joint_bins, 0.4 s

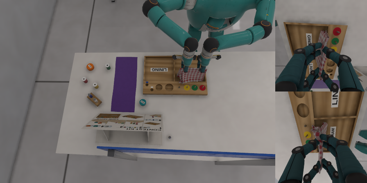R joints 144 80 -106 105 -68 82 49, 507 -247 150, 3 0 -100, -100 -1 -3, 0, tips 0 -10 146, 12 5 147, -12 6 147. L joints 133 14 -74 57 -80 96 73, 507 -151 149, 2 0 -100, 100 0 2, 0, tips 0 11 146, 12 -5 147, -12 -6 147. Torso joints 366. Base. Camera 1070 -409 1216, -35 -10 -93, -5 99 -9

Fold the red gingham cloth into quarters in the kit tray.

128 139 128 153 118 121 143 1 128 128 128 128 128 128 128 128 128 125 136 126 161 125 122 152 0 128 128 128 128 128 128 128 128 128 128 128 128 128
